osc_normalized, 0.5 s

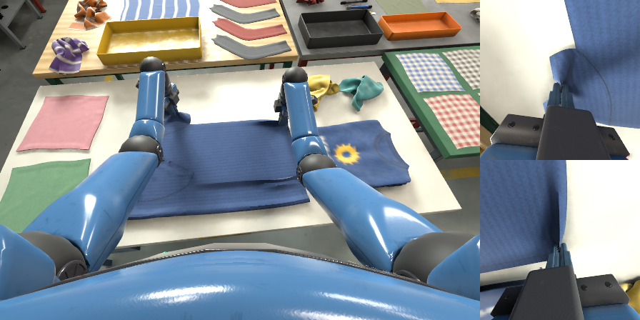R 659 -174 824, 4 0 -100, 99 11 4, 5. L 700 276 835, 8 -1 -100, -91 41 -8, 5. Base. Head 0 62. Camera 97 1 1536, 47 0 -88, 0 -100 0

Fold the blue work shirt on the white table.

[-0.110, -0.007, 0.153, 0.026, -0.163, 0.000, 1.00, -0.242, -0.023, 0.352, -0.025, -0.257, 0.214, 0.85, 0.000, 0.000, 0.000, 0.000, 0.000]
